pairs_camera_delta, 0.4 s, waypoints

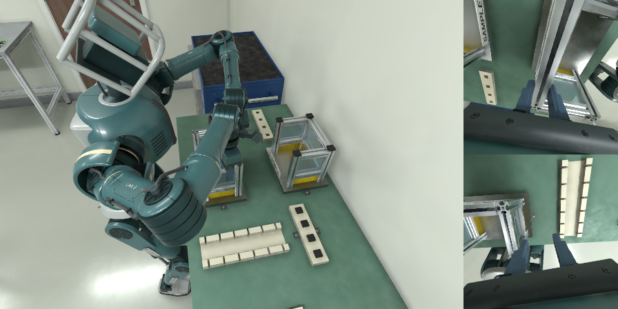R -15 51 783, -1 69 73, 36 68 -64, 43. L -3 -69 968, -5 49 87, -98 15 -14, 25. Base. Camera 857, 0 -69 -73

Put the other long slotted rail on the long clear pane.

R: position x=+0 y=+0 z=+0 | L: position x=+0 y=+7 z=+6 rotation rx=-0.1 ry=+0.0 rz=+0.0 grip=-25 | base forward=+0 left=+0 turn_left=+0.0
